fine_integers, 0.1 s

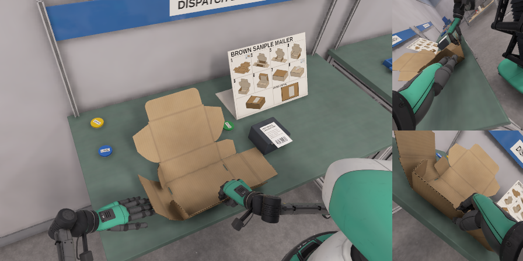R 389 -41 916, 25 2 -97, 97 5 25, 0, tips 15 41 124, 20 53 125, 4 52 124, -12 50 120, -27 50 109. L 464 281 928, -1 -25 -97, 5 97 -25, 29, tips 55 -104 74, 27 -144 96, 5 -152 104, -18 -145 97, -39 -121 88. Base. Camera 53 371 1834, 53 -41 -74, -55 -83 7
38888,-4111,91641,20343,21476,2804,0,1468,4094,12382,2034,5318,12510,393,5214,12425,-1241,4995,12042,-2696,4958,10857,46376,28087,92801,-756,-31093,3972,2916,5523,-10389,7419,2675,-14366,9637,461,-15244,10368,-1780,-14475,9698,-3919,-12064,8823,0,0,0

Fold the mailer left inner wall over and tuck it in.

38958,-4224,91009,20367,21544,2702,0,1500,7208,10779,1922,2934,11223,434,4729,12214,-1205,4796,11959,-2710,4998,10864,46758,26495,93966,-760,-31125,3842,3008,5540,-10386,7414,2748,-14357,9680,361,-15544,9968,-1779,-14500,9676,-3926,-12002,8780,0,-1,0
